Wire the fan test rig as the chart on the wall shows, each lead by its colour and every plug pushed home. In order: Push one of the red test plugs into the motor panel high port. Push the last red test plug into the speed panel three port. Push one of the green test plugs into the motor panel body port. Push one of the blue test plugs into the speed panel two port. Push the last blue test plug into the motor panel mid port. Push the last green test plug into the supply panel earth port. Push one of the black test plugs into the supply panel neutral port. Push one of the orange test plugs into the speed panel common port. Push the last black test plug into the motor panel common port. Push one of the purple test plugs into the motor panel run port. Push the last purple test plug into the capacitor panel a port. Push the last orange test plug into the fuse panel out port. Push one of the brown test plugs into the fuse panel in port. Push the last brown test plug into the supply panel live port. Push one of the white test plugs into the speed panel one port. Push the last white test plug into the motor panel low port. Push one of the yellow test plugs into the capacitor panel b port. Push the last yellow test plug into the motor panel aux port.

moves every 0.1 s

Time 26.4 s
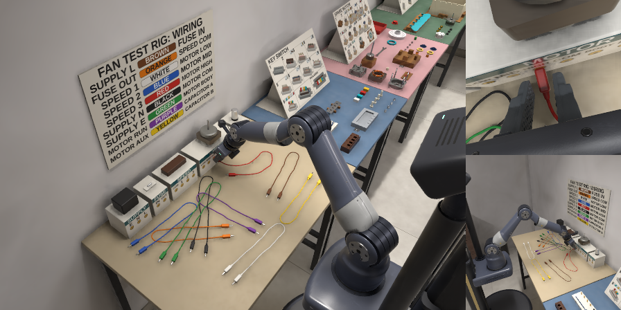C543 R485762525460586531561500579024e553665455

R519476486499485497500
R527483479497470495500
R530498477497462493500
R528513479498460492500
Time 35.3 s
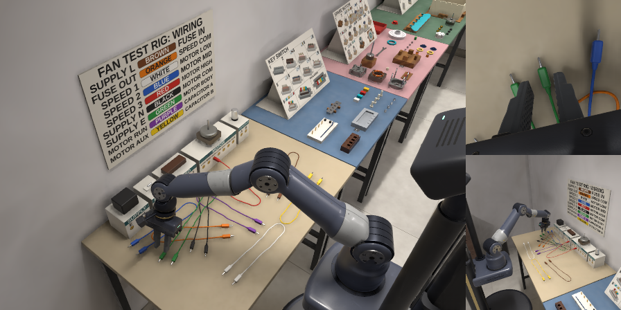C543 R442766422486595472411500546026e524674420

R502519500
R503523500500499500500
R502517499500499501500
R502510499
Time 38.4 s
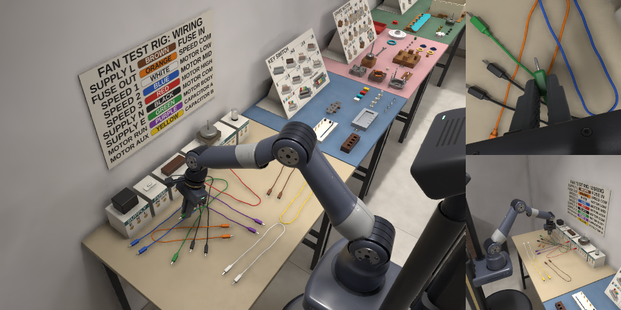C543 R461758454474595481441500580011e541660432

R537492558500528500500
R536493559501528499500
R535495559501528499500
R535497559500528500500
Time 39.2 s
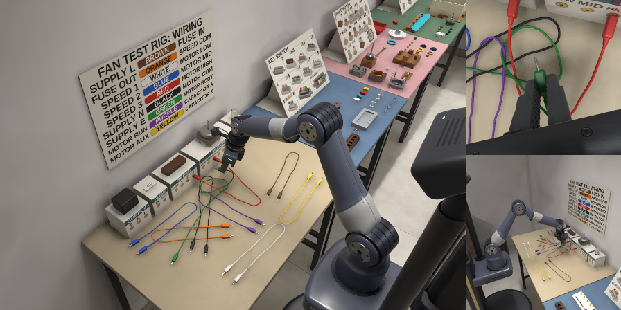C543 R492756505469595506520500598011e558657447

R532504558500528499500
R522511555501526499500
R510518551501522500500
R498521538501515500500
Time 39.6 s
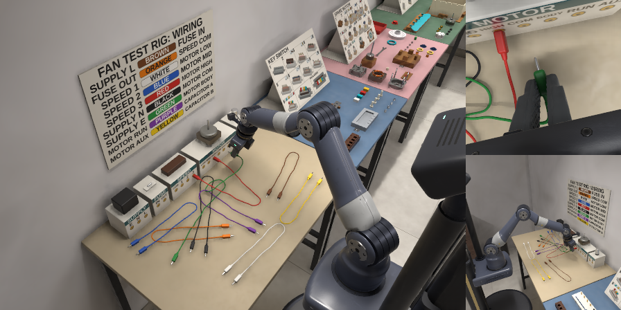C543 R501761530474595517556501583011e559665458

R491518522501507500500
R492510509
R497503502
hold
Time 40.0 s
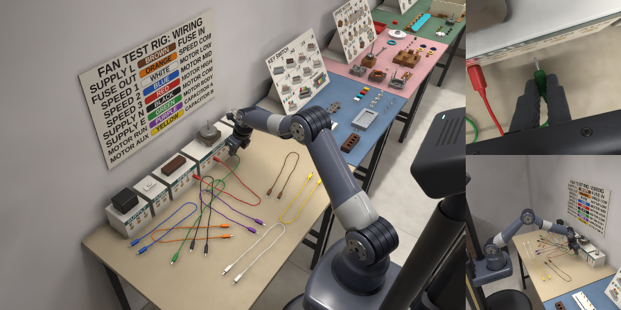C543 R499766536475595519561500579011e556671463

hold
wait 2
R500499499
R499499498
hold
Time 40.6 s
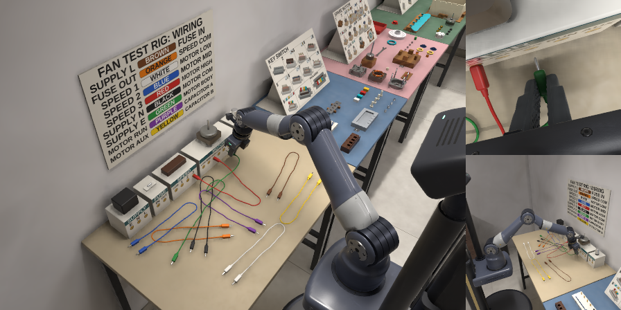C543 R498766535475595519561500579011e556671463

hold
hold
R499499501501501501500
R497499502501502502500
R495500502
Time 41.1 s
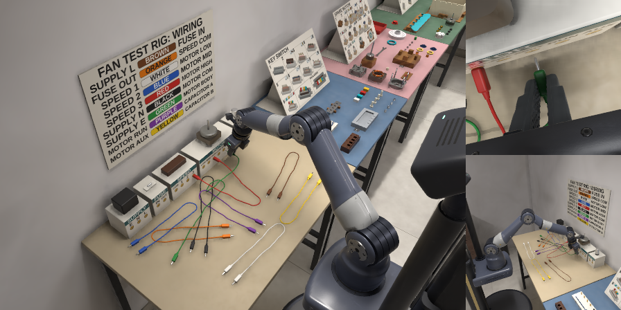C543 R497766536474594520562500579011e555671463

R494500503
R494500504
R494499505
R493500506
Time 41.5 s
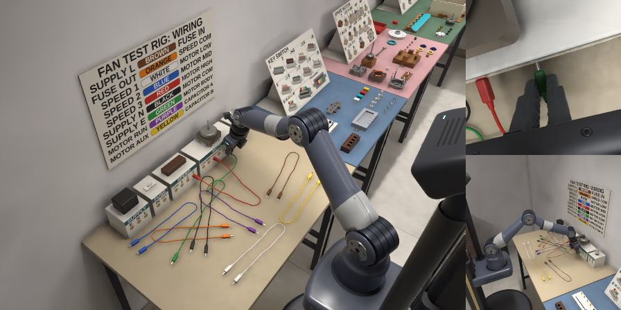C543 R495766538474594520562500578011e554674464

R492500506
R494500505
R496499503
R500499500
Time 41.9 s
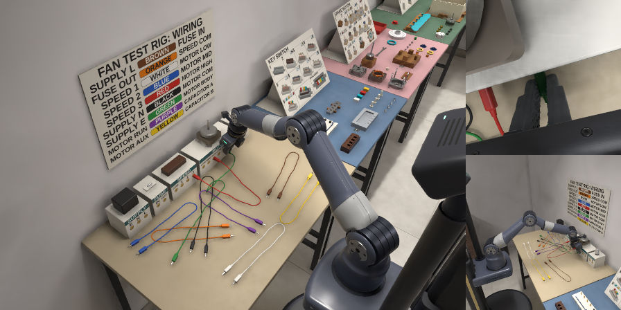C543 R493766539474595520562500578011e553676465

R502499498
hold
R502499497
hold
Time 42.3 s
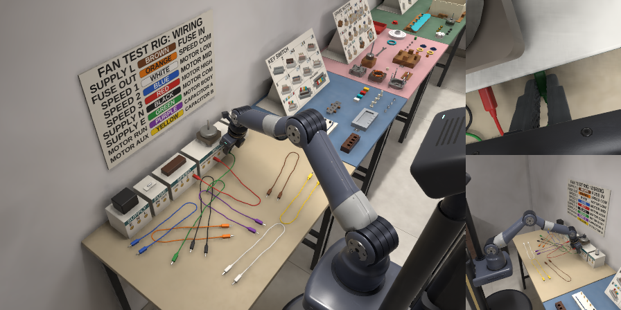C543 R493766539474594521562500578011e553675464

R502499498
R502499498500499500515
hold
hold
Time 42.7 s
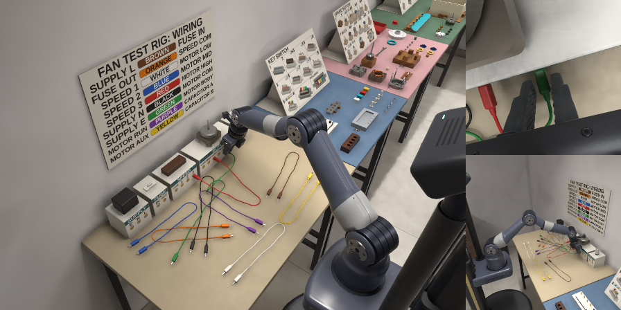C543 R494766538473594521562500579020e554674464

hold
R501498498
R502487494
R500476487500498500500
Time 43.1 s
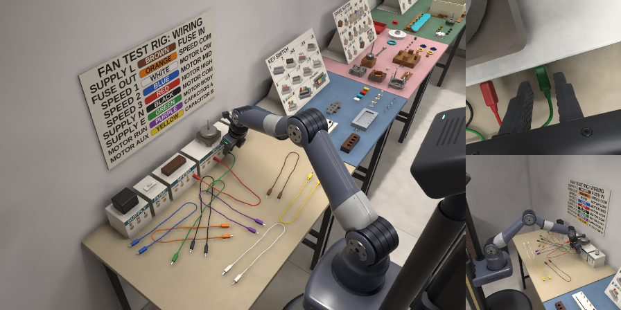C543 R494764537474594521562500579026e554673463

R489473472501492499500
R477478458502487498500
R468486450503483497500
R465494449504480497500
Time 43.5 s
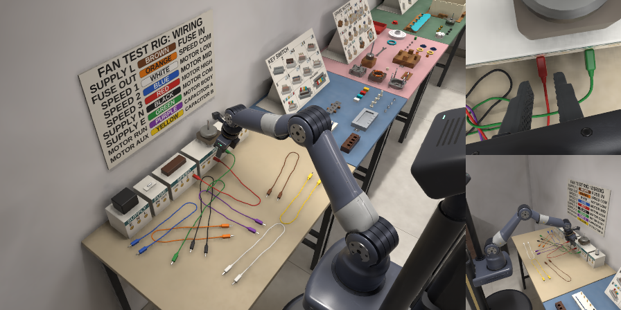C543 R485755521472594519547496588026e552664453

R463500450504480498500
R460500449504480499500
R459500448504480499500
R460500448504480499500
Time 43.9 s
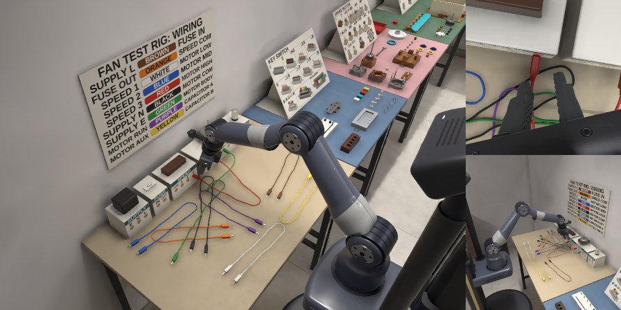C543 R468755499470594516518489598026e545663443

R462500449504480499500
R462501449504479500500
R463501449504480501500
R461500448504480501500
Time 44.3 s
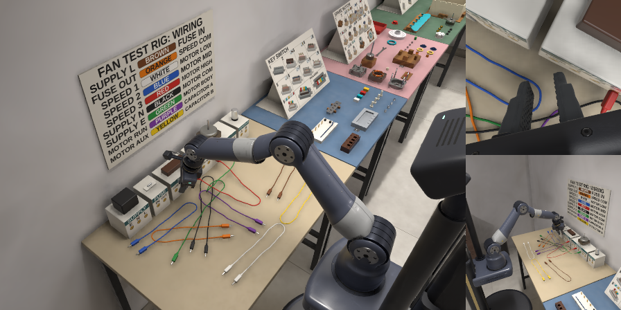C543 R450756477466593512488482598026e538664434

R461499450504480501500
R462500449503480501500
R462500448503480501500
R462500448504480502500
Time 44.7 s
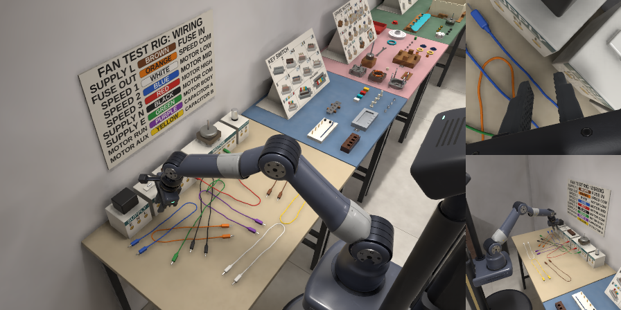C543 R433756455463593507460477589026e529669426

R462504450504480503500
R465509457503482503500
R475516469502488502500
R486519481501493501500
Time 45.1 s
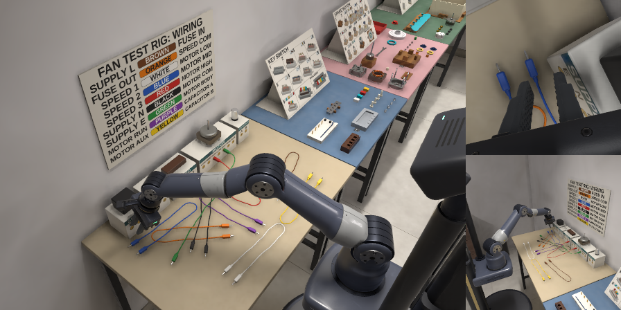C543 R418761436459591502440471574026e521679419

R495512492
R499503499500499501500
hold
hold
